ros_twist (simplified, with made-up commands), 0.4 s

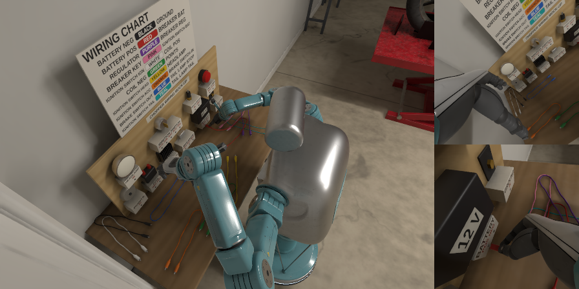R 595 -215 868, 58 46 -67, 0 -82 -57, 0, tips 15 40 124, 17 51 125, 6 44 65. L 329 341 1283, 0 0 -100, -100 0 0, 96, tips 15 12 123, 21 -106 124, 4 -106 125. Base. Camera 13 601 1927, 35 -52 -78, -87 -49 -6

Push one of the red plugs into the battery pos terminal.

right_twist: {linear: {x: 0.003, y: 0.005, z: 0.000}, angular: {x: 0.00, y: 0.00, z: 0.00}}
right_gripper: {position: 0.000}
right_thumb: {thumb_x: 0.000, thumb_y: 0.000, thumb_z: 0.000}
right_index: {index_x: 0.000, index_y: 0.000, index_z: 0.000}
right_middle: {middle_x: 0.000, middle_y: 0.003, middle_z: 0.000}
left_twist: {linear: {x: 0.000, y: 0.000, z: 0.000}, angular: {x: 0.00, y: 0.00, z: 0.00}}
left_gripper: {position: 0.096}
left_thumb: {thumb_x: 0.000, thumb_y: 0.000, thumb_z: 0.000}
left_index: {index_x: 0.000, index_y: 0.000, index_z: 0.000}
left_middle: {middle_x: 0.000, middle_y: 0.000, middle_z: 0.000}
cmd_vel: {linear: {x: 0.000, y: 0.000}, angular: {z: 0.000}}
